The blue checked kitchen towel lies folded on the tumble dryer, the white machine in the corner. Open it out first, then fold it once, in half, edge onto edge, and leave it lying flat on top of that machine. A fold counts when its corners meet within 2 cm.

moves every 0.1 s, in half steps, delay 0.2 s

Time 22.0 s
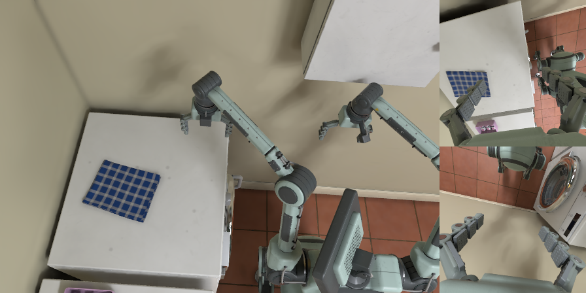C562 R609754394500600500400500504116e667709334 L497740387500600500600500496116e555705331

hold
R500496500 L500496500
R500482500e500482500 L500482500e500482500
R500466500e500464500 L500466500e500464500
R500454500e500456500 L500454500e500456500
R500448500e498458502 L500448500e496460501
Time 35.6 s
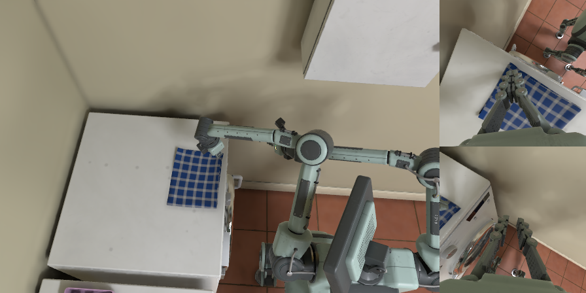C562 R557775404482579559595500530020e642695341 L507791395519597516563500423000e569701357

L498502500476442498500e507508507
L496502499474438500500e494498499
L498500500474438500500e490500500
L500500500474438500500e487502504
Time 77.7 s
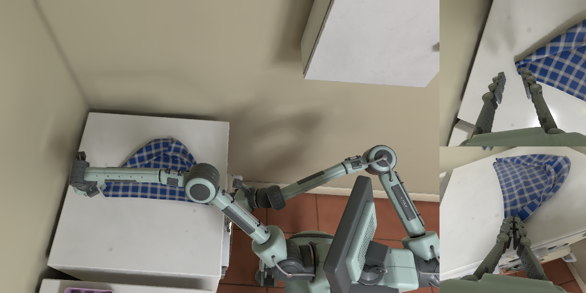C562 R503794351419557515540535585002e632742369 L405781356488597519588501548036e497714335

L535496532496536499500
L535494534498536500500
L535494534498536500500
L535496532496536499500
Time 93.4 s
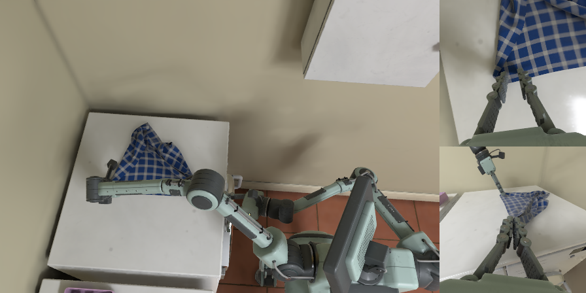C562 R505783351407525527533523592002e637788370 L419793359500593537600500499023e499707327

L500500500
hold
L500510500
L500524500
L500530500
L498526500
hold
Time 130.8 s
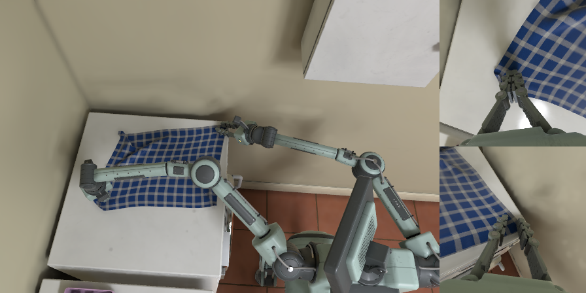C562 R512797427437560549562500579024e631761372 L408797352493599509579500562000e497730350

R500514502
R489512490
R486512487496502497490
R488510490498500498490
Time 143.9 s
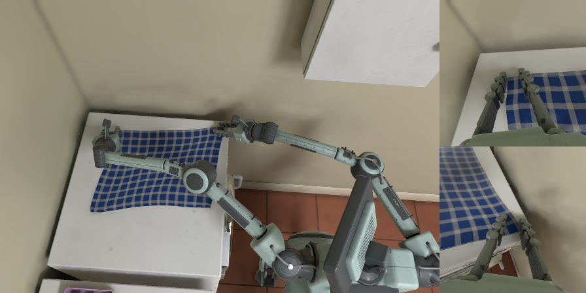C562 R509797424434562542554500584028e630761371 L405797418487564576599500517028e493740350

L500512498
R496514501 L506512499
L514512500
L512512500
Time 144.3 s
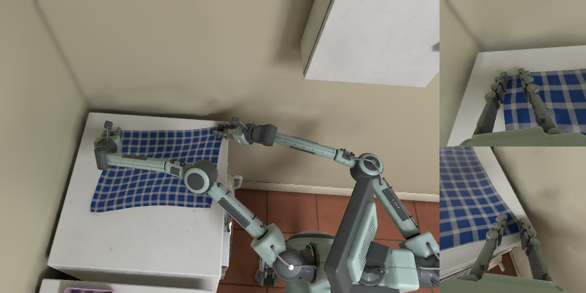C562 R509797424433561543554499584028e630762371 L406797418487563576599501517028e494740350

hold
hold
L498512500
R498514502498500498490 L498512500498500498490
R498514502498500498490 L498512500498500498490
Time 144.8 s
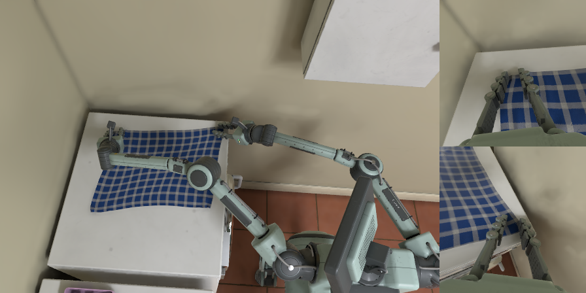C562 R509797424433561543554499584028e630762371 L408797418486563576599501517028e496737352

R496514499498500498490e496492497 L498512500498500498490
hold
R498514502496500497490
R499512504496500497491 L498512500496500497490
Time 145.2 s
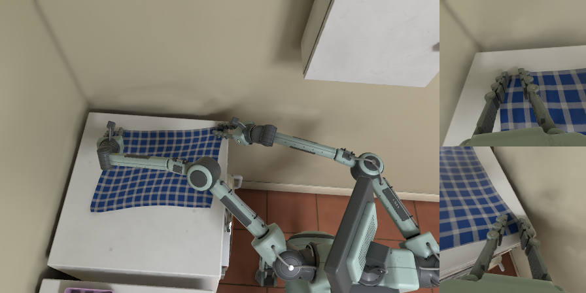C562 R508797424433561543553499585019e630761371 L408797418487563576599501517024e496737351

R499512504498500498491 L498512500496500499491
R498512502498500498494 L496510499498500500493
L496510499498498500495
hold
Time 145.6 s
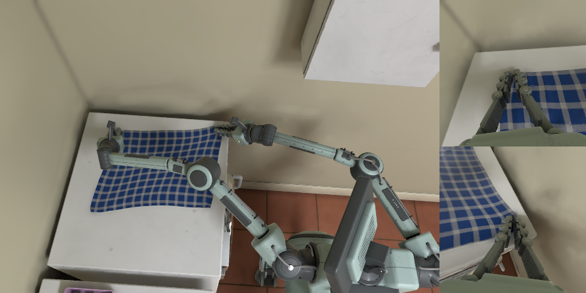C562 R508797424433562542553500585003e629761371 L408797418487564576599500517005e496737351

L498508500498500500500
hold
hold
hold
hold
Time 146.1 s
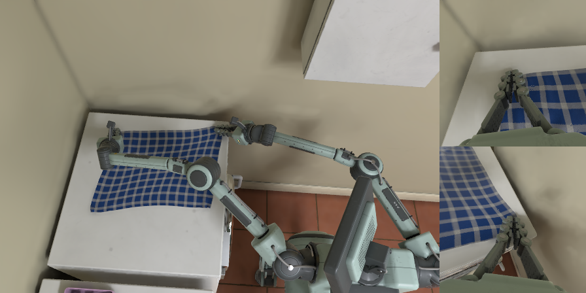C562 R508797424434562542553500584003e629761371 L408797418487564576599500517002e496737351

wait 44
R498502502500500500500 L498504502500500500500
hold
R500504502500500500495
L500504500
R500502500 L500502500
hold
hold
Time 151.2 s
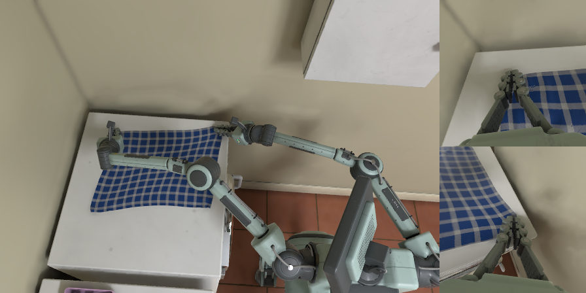C562 R508797424433561542553500585003e630761371 L408797418487563576599500517002e496737351

hold
R500502502
R500502502500500500510 L500502502500500500506
R500502502500500500507
hold
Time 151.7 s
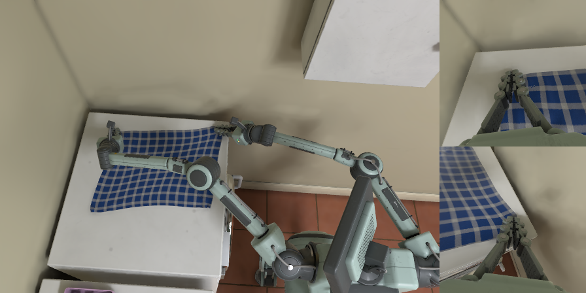C562 R508797424433561542553500585002e629761371 L408797418487564576599500517002e496737351

hold
R500502500
R500502500500500500497
hold
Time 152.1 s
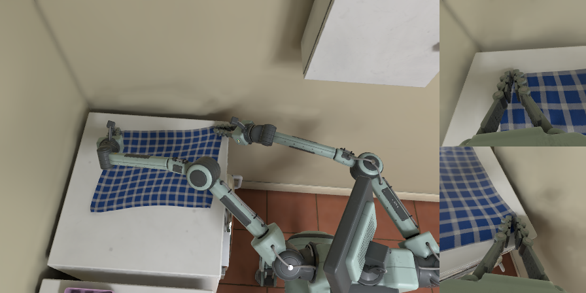C562 R508797424433561542553500585008e629761371 L408797418487563576599500517006e496737351

R500502500500500500505
R500502500500500500495 L500502500500500500495
R500506500498500498500 L500506498
R502510500 L498508498498500500500
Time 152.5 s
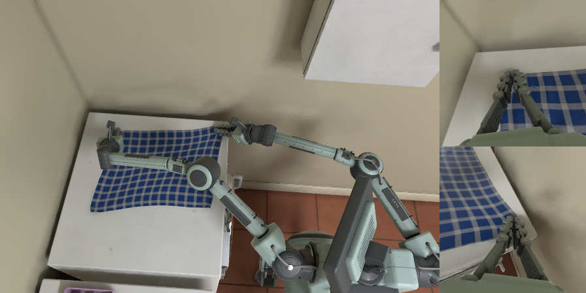C562 R508797424433561542553500585002e630761371 L408797418487563576599500517006e496737351

L498508498
L498508498
hold
hold
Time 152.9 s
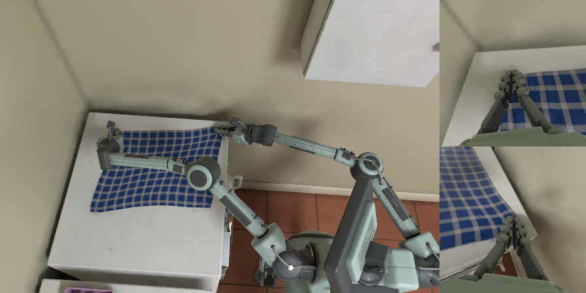C562 R508797424433561542553500585002e630761371 L408797418487564576599500517002e496737351

hold
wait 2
R501502508500502500500 L497500516496502499500
R500494514502506502500 L498492534496504497500
R501490518503506505500 L498490546
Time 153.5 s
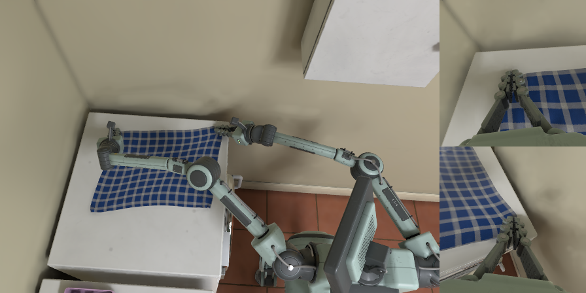C562 R508797424433561542553500585002e630761371 L408797418487563576599500517001e496737351

R502490514503506505500 L499490544502500500500
R502494514503506505500 L498492538504500503500
R500496512 L497496532
R501498506502502502500 L499498518502500500500
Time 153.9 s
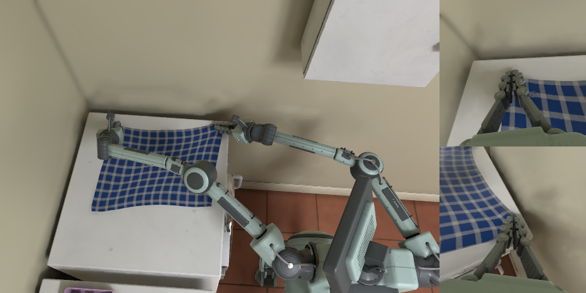C562 R508796427433559546556500583002e630760371 L407795426489565575599499515001e493743351

R500500502
L500500500502500500500
hold
hold
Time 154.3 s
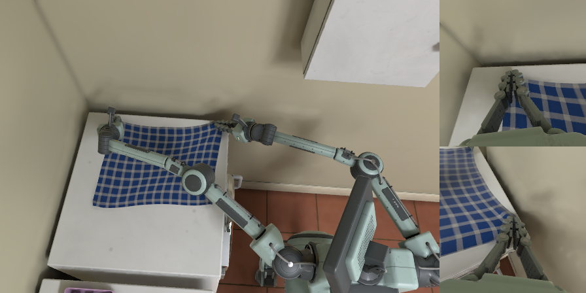C562 R508795429433557548558500582002e630760371 L407795430489564576599500515001e492747351

R501470492508498501500 L501470494506500501500
R501438484516494503500 L500438486514500502500
R502414478522492504500 L503414480520502503500
R500406476523490506500 L503406480524502504500
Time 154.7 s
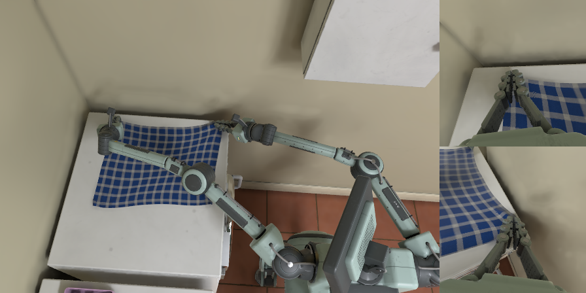C562 R508791427432554549557497582002e632757372 L407791429488561578599500515001e493741350

R498400477525492506500 L501400482526502504500
R499396482525494506500 L501396484526502504500
R499396482525496506500 L501398484524500504500
R499396484525496506500e512450492 L500398486526500502500
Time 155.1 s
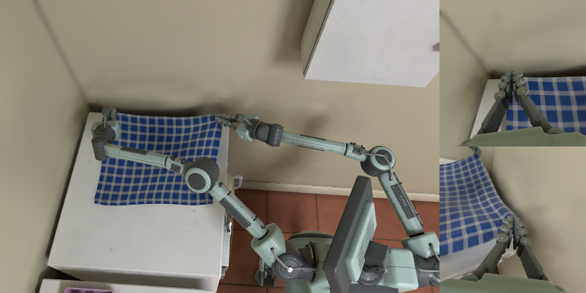C562 R508770422427542553552484584002e637748372 L407769425488545588599500514001e496727345

R499396484526496504500 L498396486526500502500
R499394484526496504500 L498396486526500504500
R501396484523498506500 L500396488526500504500
R500396488523498506500 L502396490524500502500
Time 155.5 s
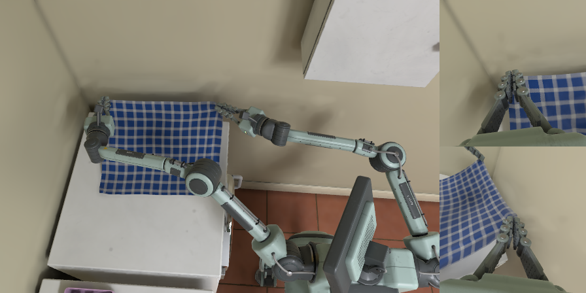C562 R508750419424530558551472582002e638739371 L407749422487530595599500514001e496720341

R499396492521498506500 L499400492522500504500
R501400494517500505500e497458481 L499402496522500504500
R501410496515500505500e495460481 L500412498520500501500
R498424498513500504500e495468483 L500422498518500503500
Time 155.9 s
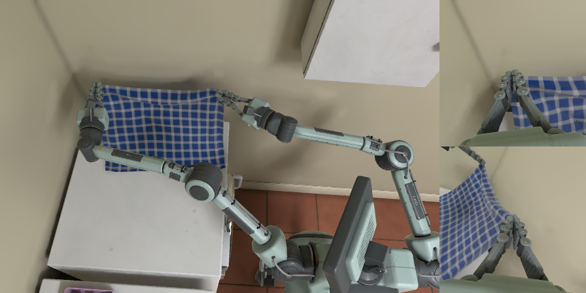C562 R508727416422517560551460577002e639731368 L408726420487513598599500513001e497714335

R500440498512500504500 L498438498514500502500
R500452498510500504500 L498454498510500502500
R500472500 L500476498508498501500
L500492500
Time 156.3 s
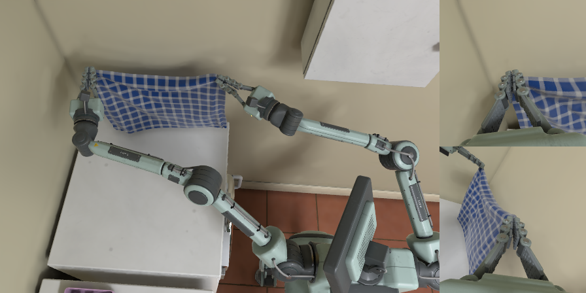C562 R508708416422508562552454572002e637723364 L407708419487499599599500513001e496712331

hold
R500502500
hold
hold
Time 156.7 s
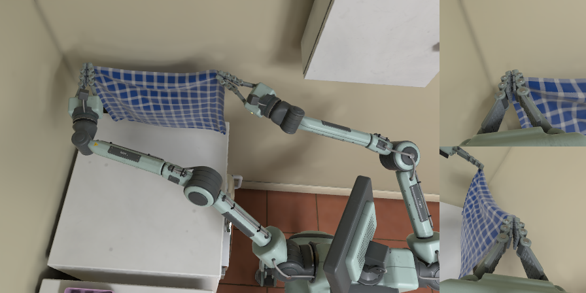C562 R508706416422507562552453571002e637723364 L407706419486496599599500514001e497712331

hold
hold
hold
hold
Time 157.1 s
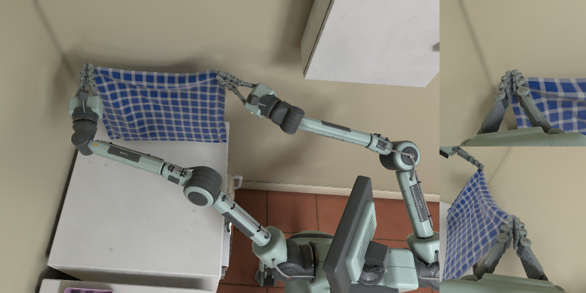C562 R508706416422507562552453571002e637723364 L407706419486496599599500514001e497712331

hold
hold
hold
hold
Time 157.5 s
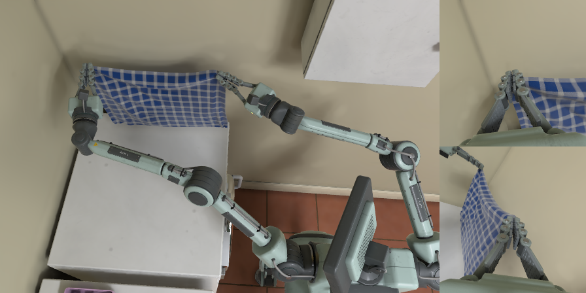C562 R508706416422507562552454571002e637723364 L407706419486496599599500514001e497712331

hold
hold
hold
hold
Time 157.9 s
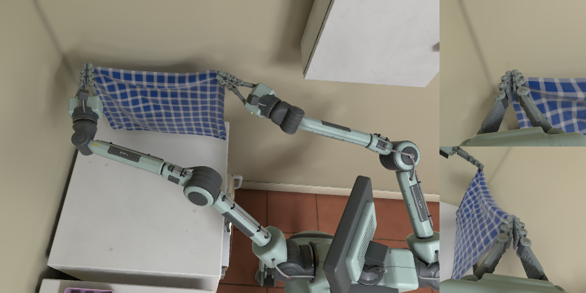C562 R508706416422507562552454571002e637723364 L407706419486496599599500514001e497712331

hold
hold
hold
hold
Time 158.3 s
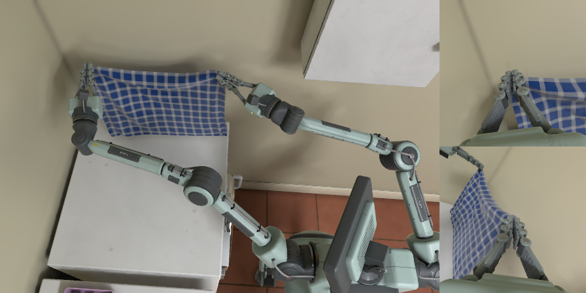C562 R508706416422507562552454571002e637723364 L407706419486496599599500514001e497712331

hold
hold
hold
hold
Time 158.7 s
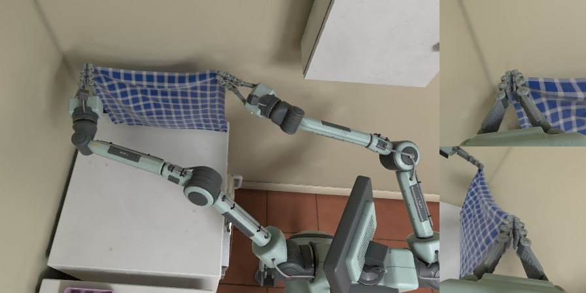C562 R508706416422507562552453571002e637723364 L407706419486496599599500514001e497712331

hold
hold
hold
hold
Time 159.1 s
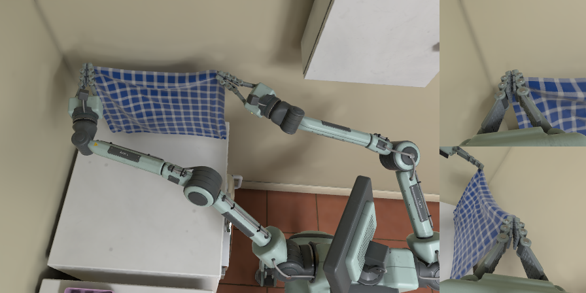C562 R508706416422507562552454571002e637723364 L407706419486496599599500514001e497712331

hold
hold
hold
hold
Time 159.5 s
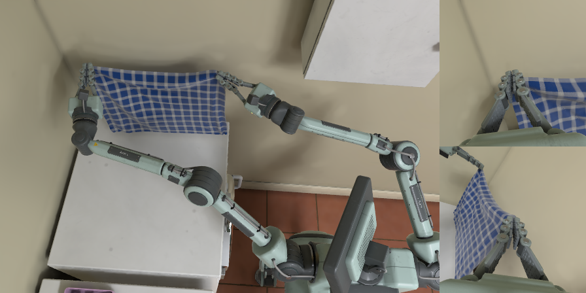C562 R508706416422507562552453571002e637723364 L407706419486496599599500514001e497712331

hold
hold
hold
hold
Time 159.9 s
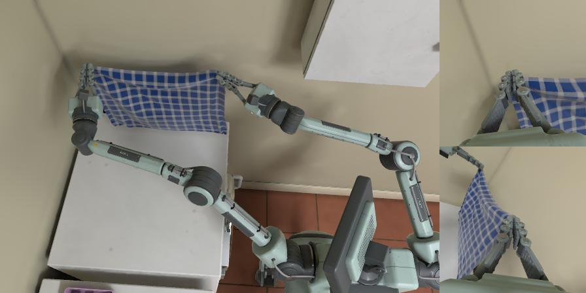C562 R508706416422507562552454571002e637723364 L407706419486496599599500514001e497712331

hold
hold
hold
hold
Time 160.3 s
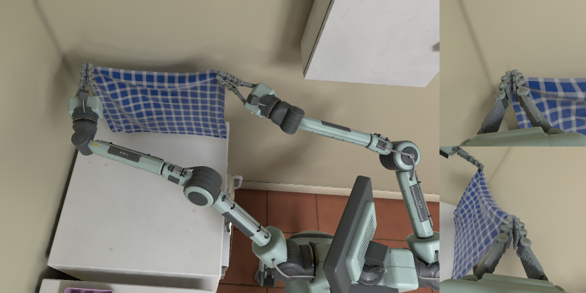C562 R508706416422507562552454571002e637723364 L407706419486496599599500514001e497712331

hold
hold
hold
hold
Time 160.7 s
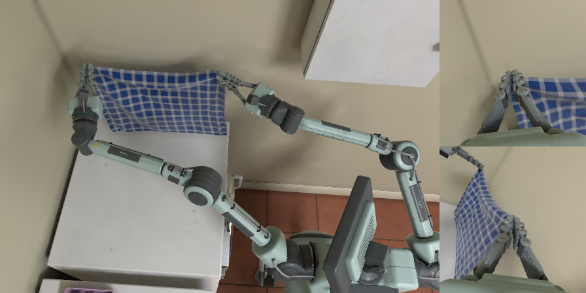C562 R508706416422507562552454571002e637723364 L407706419486496599599500514001e497712331

hold
hold
hold
hold
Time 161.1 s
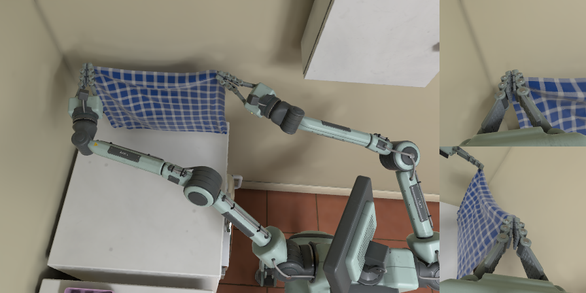C562 R508706416422507562552454571002e637723364 L407706419486496599599500514001e497712331

hold
hold
hold
hold
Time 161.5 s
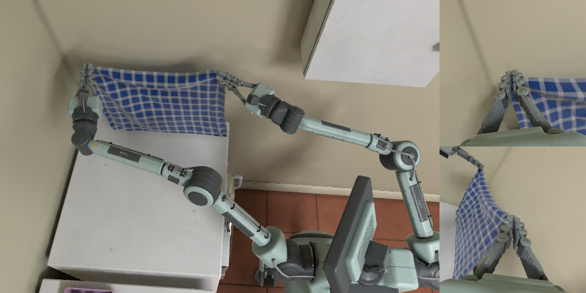C562 R508706416422507562552454571002e637723364 L407706419486496599599500514001e497712331

hold
hold
hold
hold
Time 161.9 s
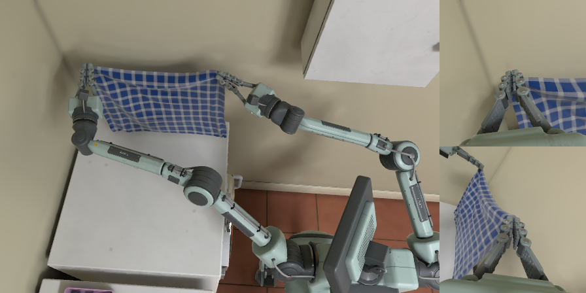C562 R508706416422507562552454571002e637723364 L407706419486496599599500514001e497712331

hold
hold
hold
hold
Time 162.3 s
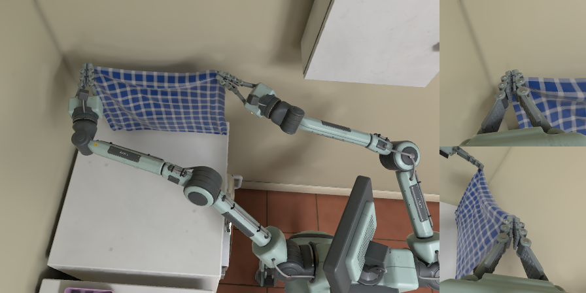C562 R508706416422507562552454571002e637723364 L407706419486496599599500514001e497712331

hold
hold
hold
hold
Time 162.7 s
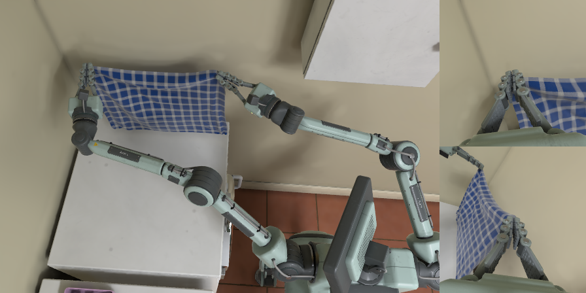C562 R508706416422507562552453571002e637723364 L407706419486496599599500514001e497712331

hold
hold
R498518477498498498500 L498518477496502499500
R495538455497496493500 L495536455492502499500
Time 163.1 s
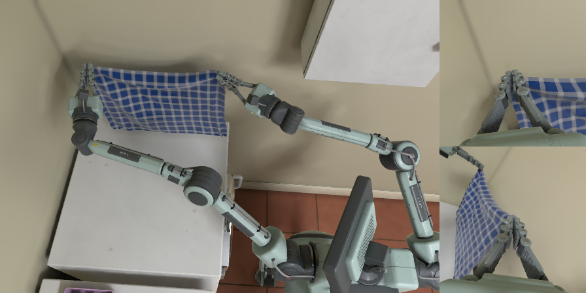C562 R508706416422507562552454571002e637723364 L407706419486496599599500514001e497712331

R493550436495494491500 L491550436490502498500
R494560430493492491500 L492560430488502498500
R494570430491492490500 L492570428482504497500
R493576432490490488500e505506505 L493574432476506498500
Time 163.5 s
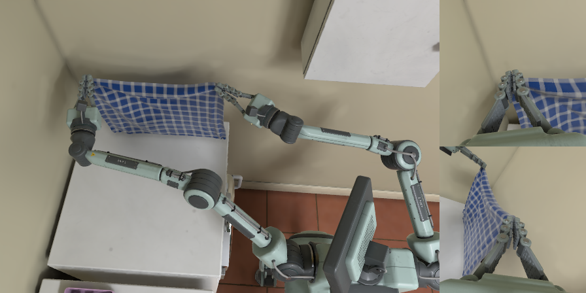C562 R507715405420512559548453574002e640724365 L406715408487502599599500513001e497709326

R493578434490490486500e504504503 L493576434474506498500
R495576434488490486500e499508504 L495578436474506498500e488516500
R495578434488490486500e497512504 L495578436472506497500e486522510
R497578437488490488500e493512503 L495578436472506497500e483524505
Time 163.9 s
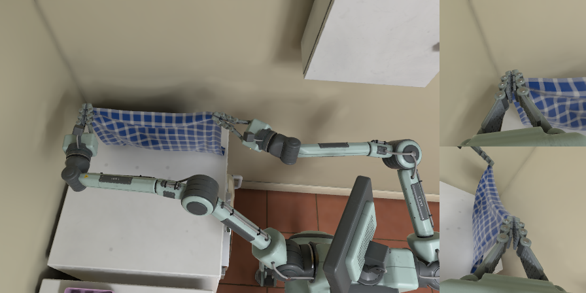C562 R506731390418523552538455581002e640726367 L405731393491519598600500509001e494710324

R495576434488490488500 L495574436470506499500
R495570434490492488500 L494570438470506499500
R496562442491494490500 L497562445472504499500
R498554451493494493500 L498554451476504498500
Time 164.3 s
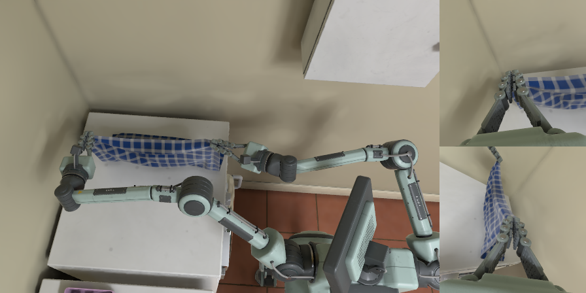C562 R505746377417533544530459586002e639729367 L404746380495537593600500506001e492714325

R498544461495494493500 L498542461482504499500
R497534467495496493500 L497532471486502500500
R499518482 L499518484490500500500
hold
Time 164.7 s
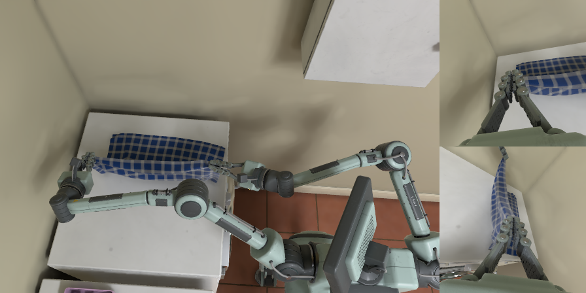C562 R504758366417540539524462589002e636732368 L403757370498553585600500503001e489717324

R502500500
hold
hold
L500500500
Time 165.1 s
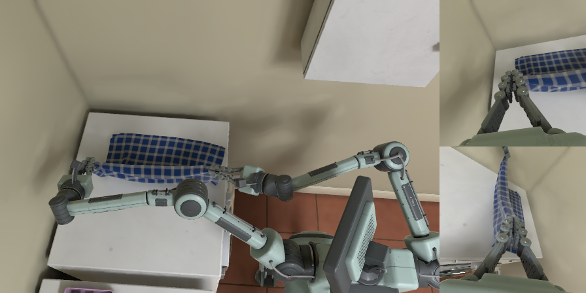C562 R504761364418542538522463590002e635732367 L403760367498557582600500503001e489718325

hold
hold
hold
hold
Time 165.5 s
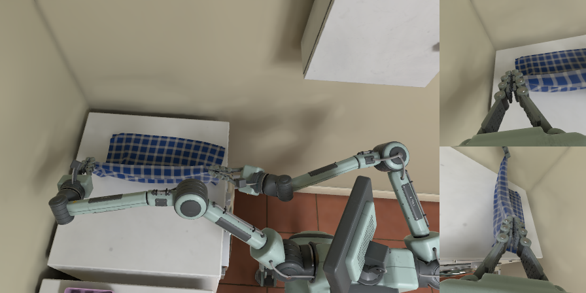C562 R504761364418542538522463590002e635732367 L403760367498557582600500503001e489718325

hold
hold
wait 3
R503508521492506501500 L503508529500502500500
R507516544486514502500e505512507 L508516558498504500500
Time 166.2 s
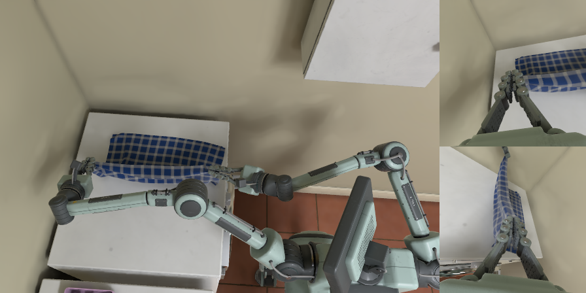C562 R504761364418542538522463590002e635732367 L403760367498557582600500503001e489718325

R509524564481518503500e507516509 L511524581494504499500
R510526571479522505500 L511526589494502501500
R511536569477522502500 L513536591496502501500
R511546567479522503500 L511546589496502501500
